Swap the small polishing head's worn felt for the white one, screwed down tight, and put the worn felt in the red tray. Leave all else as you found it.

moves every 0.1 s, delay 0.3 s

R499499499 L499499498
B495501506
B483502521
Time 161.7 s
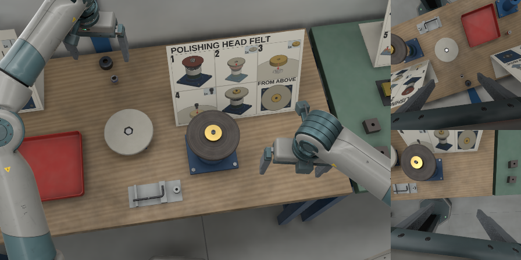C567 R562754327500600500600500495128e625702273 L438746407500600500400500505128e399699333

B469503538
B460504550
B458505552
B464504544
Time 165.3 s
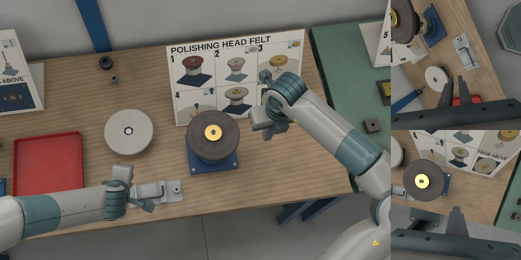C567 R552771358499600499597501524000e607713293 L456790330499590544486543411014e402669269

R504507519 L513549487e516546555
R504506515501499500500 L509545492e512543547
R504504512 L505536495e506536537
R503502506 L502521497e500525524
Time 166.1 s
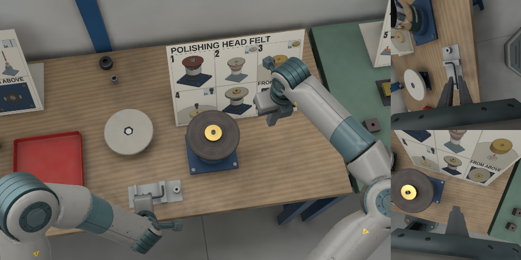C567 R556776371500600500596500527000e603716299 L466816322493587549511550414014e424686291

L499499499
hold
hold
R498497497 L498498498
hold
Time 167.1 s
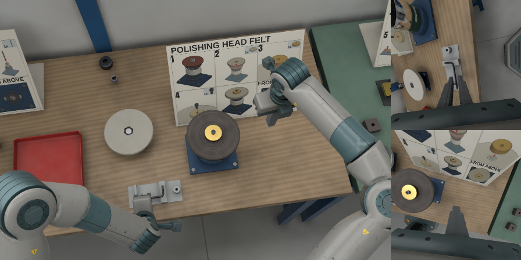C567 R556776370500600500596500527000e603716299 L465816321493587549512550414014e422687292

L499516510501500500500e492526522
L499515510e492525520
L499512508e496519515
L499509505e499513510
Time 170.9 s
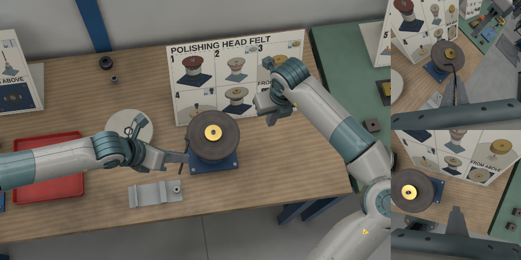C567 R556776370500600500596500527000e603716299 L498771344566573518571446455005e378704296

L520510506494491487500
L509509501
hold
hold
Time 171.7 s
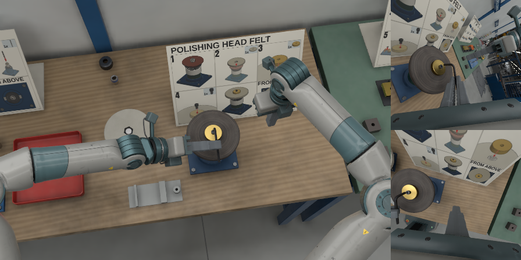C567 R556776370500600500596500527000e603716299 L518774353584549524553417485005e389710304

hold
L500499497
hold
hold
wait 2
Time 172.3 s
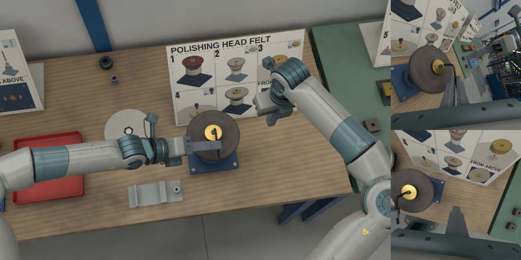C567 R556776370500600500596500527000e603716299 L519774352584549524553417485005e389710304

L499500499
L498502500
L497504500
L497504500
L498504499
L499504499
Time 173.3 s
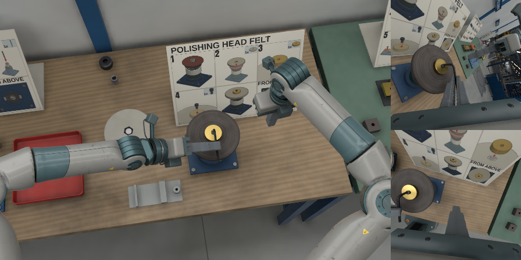C567 R556776370500600500596500527000e603716299 L518777353584549524553417485005e389711305

L499498498495500499500
L499497498493500499500
L499497499492500499500
L499497500491500498500
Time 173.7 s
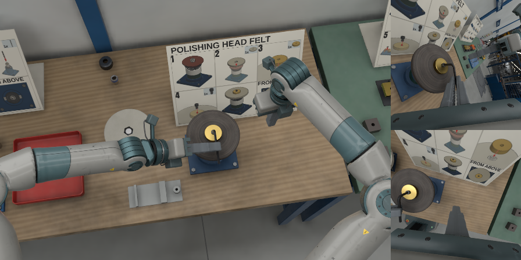C567 R556776370500600500596500527000e603716299 L518777352584549524553416487005e390710304

L499497500491500498500
L499498501491500498500
L499498501493500499500
L499499500
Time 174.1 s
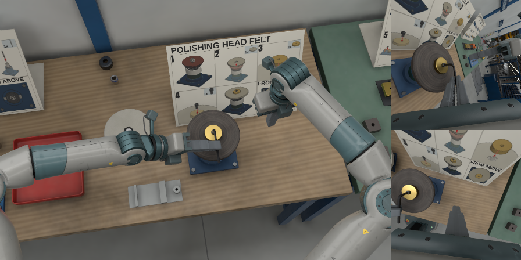C567 R556776370500600500596500527000e603716299 L518776353584550519552415494005e387716307

hold
hold
hold
L499499499500500500511
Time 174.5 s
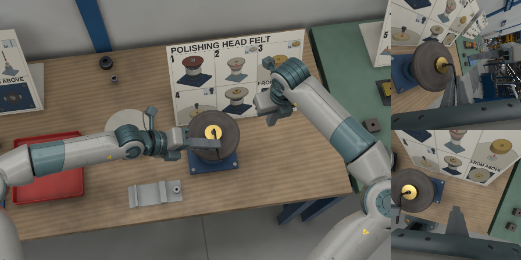C567 R556776370500600500596500527000e603716299 L518776353585550515551414500005e385723309

hold
hold
hold
hold
hold
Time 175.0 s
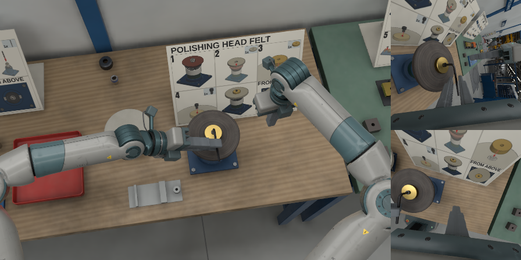C567 R556776370500600500596500527000e603716299 L518776353585551515551414501016e385723309

R491499497 L494496498
R478500496 L486491496
R460502493e481492513 L474484494
R445503491e474489517 L462477492
R440503493e469489520 L455474490
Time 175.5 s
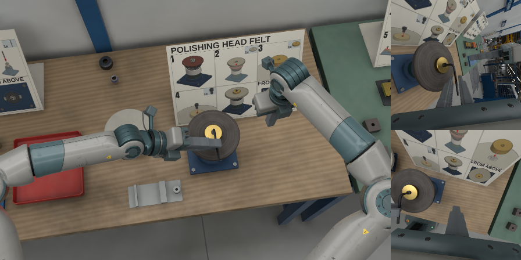C567 R555776370500600500596500527000e603716299 L517775353585551516551414501016e384723309

R442503499e466492522 L453472490
R448502509e461494525 L460475491
R451501522 L469481493
R449500523 L480488495
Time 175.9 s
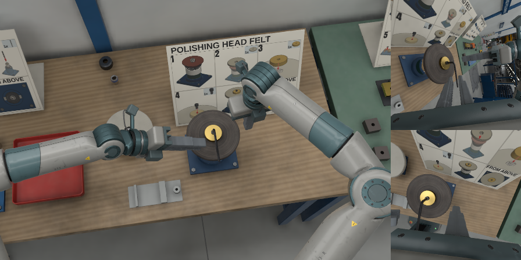C567 R537777368500600500596500527000e596712304 L505768351585550516551414501016e374721304

R443499515
R444499494e462494516 L496497498
R453499470e479488503
R475498452
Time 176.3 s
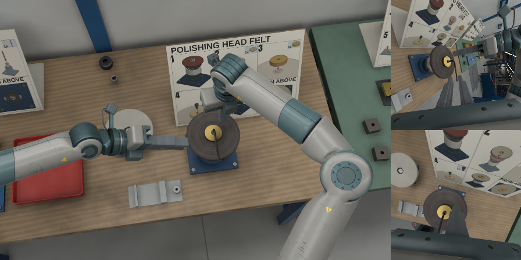C567 R520778375500600500596500527000e581710312 L495762349585550516551414501016e363720298

R503498444
R529498455
R549499474e545506477
R553500501e535511485
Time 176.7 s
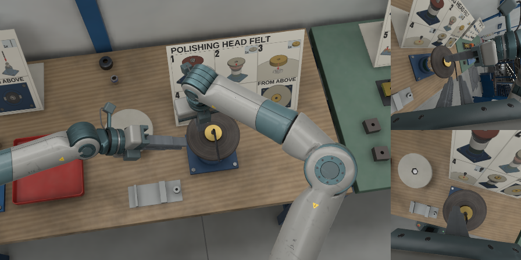C567 R506778365501600500596499527000e573706314 L494761349585550515551414501016e363720297

R546500527e517513497
R525500545e492512513
R498499552e468508526
R470499542e454503530
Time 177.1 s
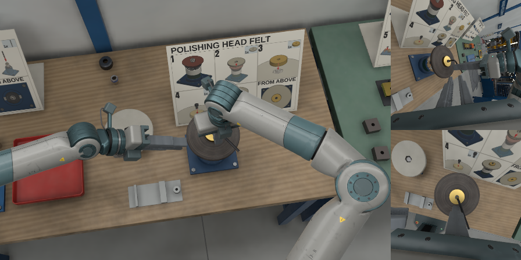C567 R520777358499600501596500527000e587707307 L494761349585550516551414501016e363720297

R450498522e450498526
R447498495e462494515
R455498468e481490503
R478498451e505489491
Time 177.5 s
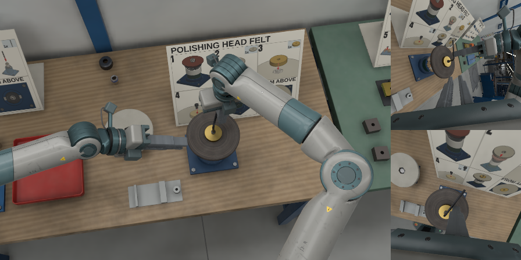C567 R519778374499600499596501527000e581710312 L494762349585551516551414501016e363720298

R505498445e527491481
R531498457e541499477
R549499477e545507478
R552500504e534513487
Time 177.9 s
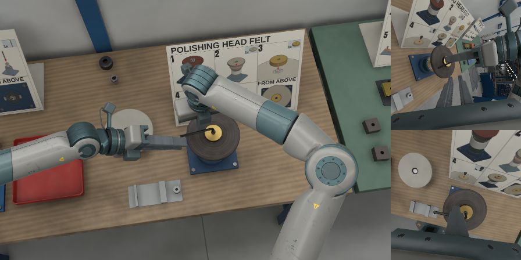C567 R506777364501600500596499527000e573706314 L494761349585550515551414501016e363720297

R543500530e514514500
R521500546e489512515
R494499552e465508527
R468498540e453503529
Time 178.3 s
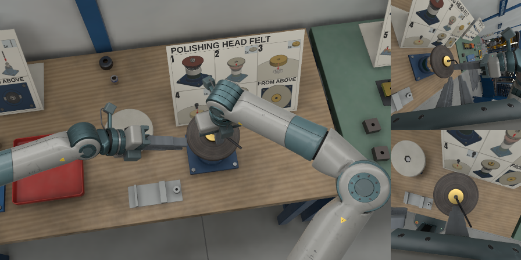C567 R521777359499600501596500527000e588707306 L494761349585550516551414501016e363720298

R449498519e451498525
R447498491e464493514
R457498465e484489501
R480498450e507488490
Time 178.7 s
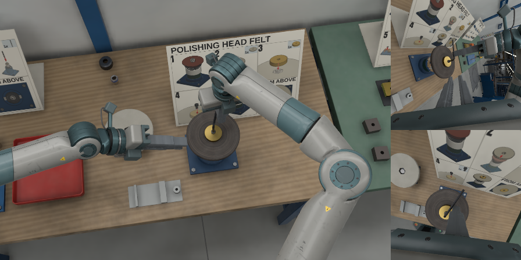C567 R519777375499600499596501527000e580710313 L494762349585551516551414501016e363720297

R508498446e529492481
R533498459e541500477
R550499480e544508478
R552499506e532513487
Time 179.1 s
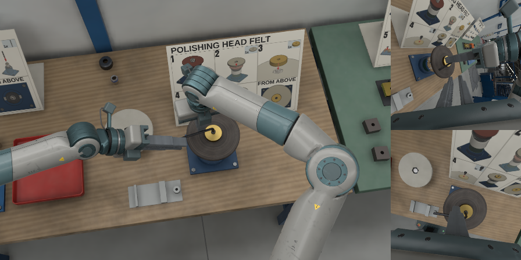C567 R506777364501600501596499527000e574706314 L494761349585550515551414501016e363720297

R541500530e512514501
R524500541e493512513
R507500541e480508519
R497498530
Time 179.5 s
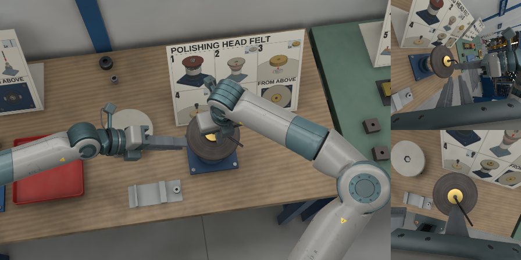C567 R521777359499600501596500527000e588707306 L494761349585551516551414501016e363720297

R495498516
hold
hold
hold
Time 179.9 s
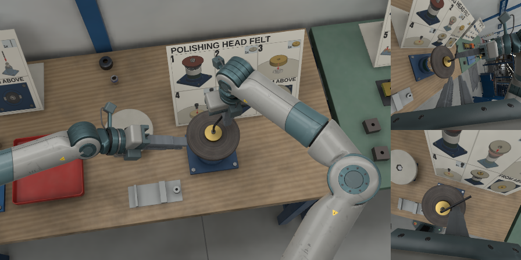C567 R524777372499600499596501527000e585710310 L494762349585551515551414501016e363720297

hold
hold
hold
R487499506
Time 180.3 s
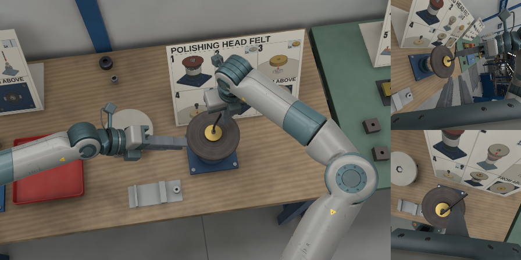C567 R524777373500600500596500527000e583710311 L494761349585551516551414501016e363720297

R472499511
R455499505
R448499491e465493513
R457498468e483488501
R475497450e503487491
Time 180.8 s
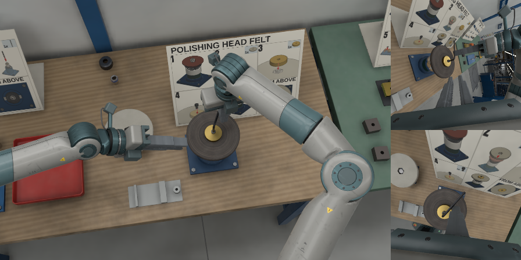C567 R521777375500600500596500527000e580710313 L494761349585551516551414501016e363720297

R505497445e527491481 L500498497500500500500
R531498453e542499476
R549499479e544508479
R554500506e534514487
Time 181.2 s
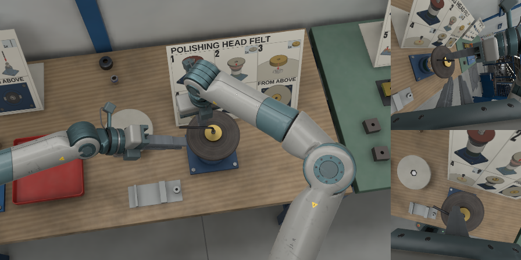C567 R506777367501600500596499527000e573706314 L494762349585550515551414501016e363720297

R541500533e510514503
R519500549e485511517
R487499550
R462499538
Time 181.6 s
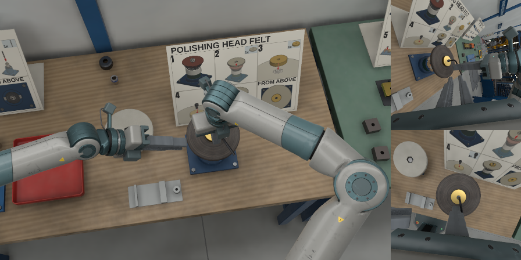C567 R519776358500600501596500527000e587707306 L494761349585551515551414501016e362720297

R447498511
R447498483e468491511
R465497458e492487496
R489498445e515487485
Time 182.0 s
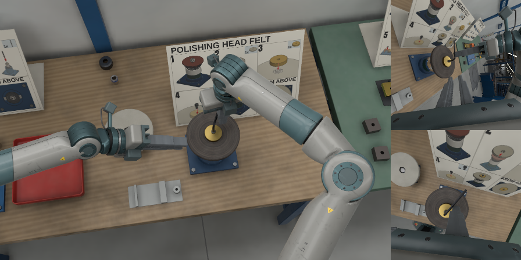C567 R519777374499600499596501527000e579710313 L494762349585551515551414501016e362720297

R521498450e536495478
R543499466e545503476
R553499495e539512483
R549499522e522515495
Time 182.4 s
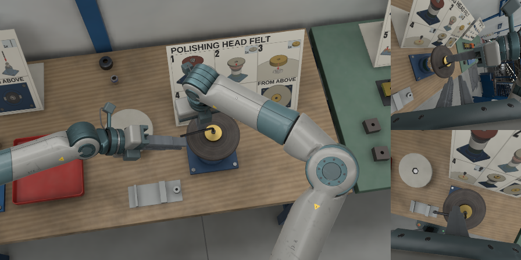C567 R506776364501600500596499527000e575705313 L494761349585550515551414501016e363720297

R527500544e495513512
R502500553e471509525
R471499543e453503530
R451498524e449499527
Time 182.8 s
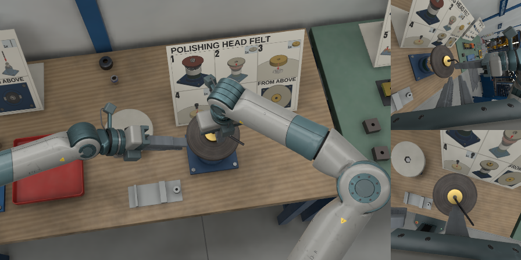C567 R521776360499600501596500527000e588707306 L494761349585551515551414501016e362721297

R445498494e461493515
R454498468e481489503
R480498450e508488489
R507498445e529492480
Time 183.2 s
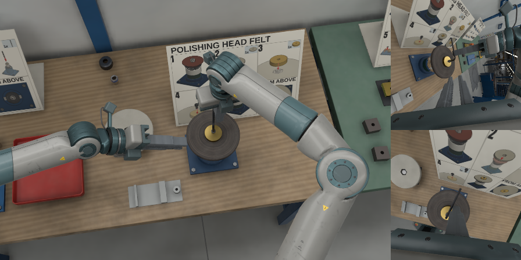C567 R517777375500600499596501527000e577709314 L494762349585551515551414501016e362720297

R535498459e543501477
R552499480e545509479
R552499511e530514490
R539500536e507514504
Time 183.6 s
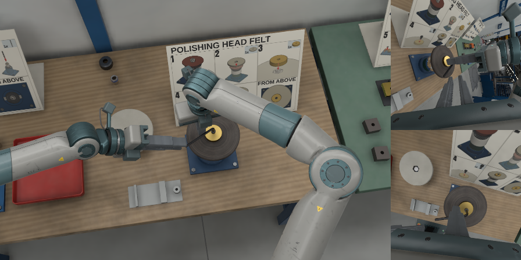C567 R507776362500600501596499527000e577705311 L494761349585550515551414501016e362720297

R511500550e479510520
R483499551e459506529
R458498533e450500529
R445498508e454496521
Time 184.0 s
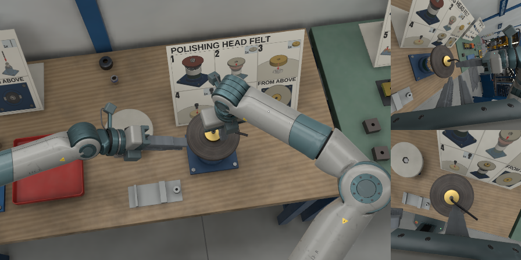C567 R523776362499600500596501527000e588708306 L494761349585551515551414501016e362721297

R450498477e473491508
R466498455e495488495
R493498448e518490485
R517498451e532495480
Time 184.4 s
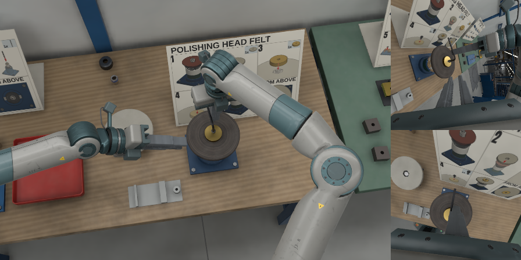C567 R514776375500600499596501527000e575708315 L494762349585551515551414501016e362720297

R529499465e535501481
R531499478e530505485
R521500489e518505492
hold
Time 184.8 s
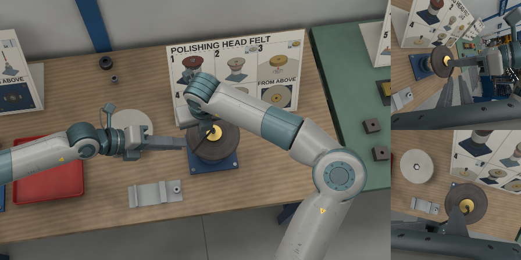C567 R508776360500600501596499527000e578704310 L494761349585550515551414501016e362720297

hold
hold
R500498499
hold
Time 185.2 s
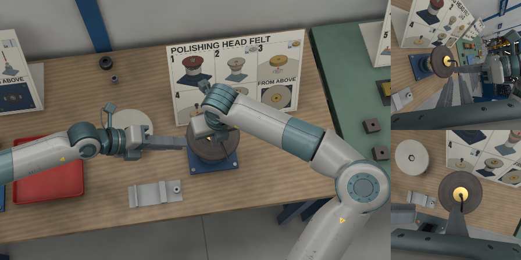C567 R516776354499600501596500527000e587705306 L494761349585551515551414501016e362720297

hold
hold
R500499499
hold
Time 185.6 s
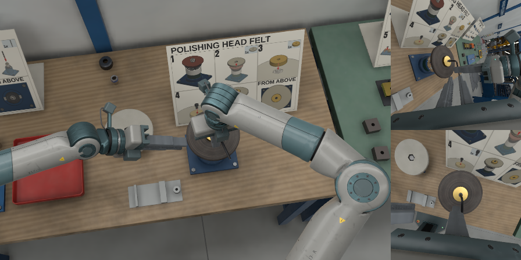C567 R516776354500600500596500527000e587705306 L494761349585551515551414501016e362720297

hold
R495496499
R491492499
R493481500
R500472501 L500500499
R515471506 L506502499501498500500
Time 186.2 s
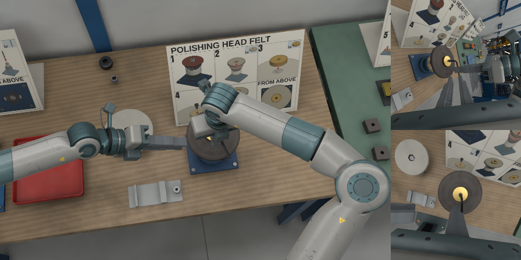C567 R516775354500600500596500527000e586705306 L494761349585551515551414501016e362720297

R530477510e510499492 L514505500501495500500
R545488516e518506492 L523508501502491501500
R555496520e522512492 L531511502503489501500
R560500522e523516493 L536513502504487501500
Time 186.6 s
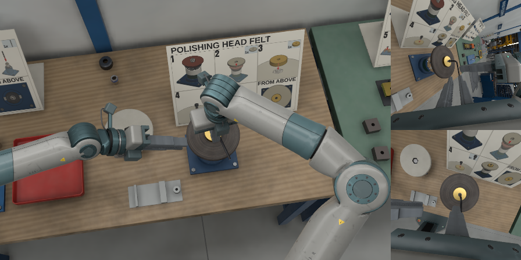C567 R517767356500600500596500527000e585703305 L495762349585550517551414501016e363720298

R562502523e521517494 L538515502504485501500
R559502522e518515495 L534514502504486501500
R554502519e514513497 L527511503504487501500
R542501515 L519509503503489501500
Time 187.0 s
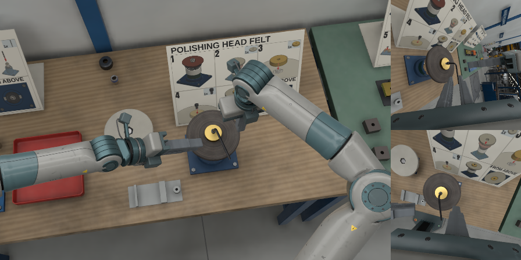C567 R535766363499600500596501527000e593706301 L506766350582550529551414505016e377704296

R529500511 L512506503503492501500
R515500506 L506503501
R506499503 L502501500501498500500
hold
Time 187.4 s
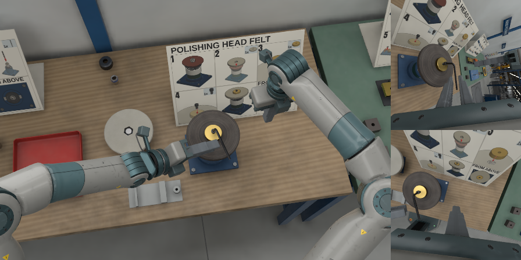C567 R554766370499600500596501527000e599711299 L516771351576550542551414509016e408683287

hold
hold
hold
hold
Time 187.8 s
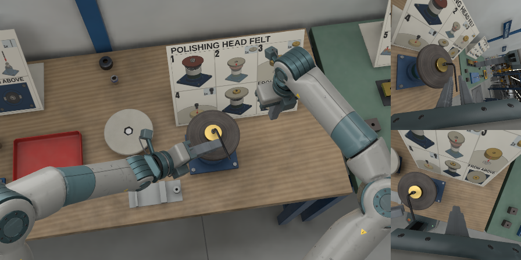C567 R556767372500600500596500527000e600712299 L517771352575549545551414510016e416680285

hold
R498499498
hold
hold
hold
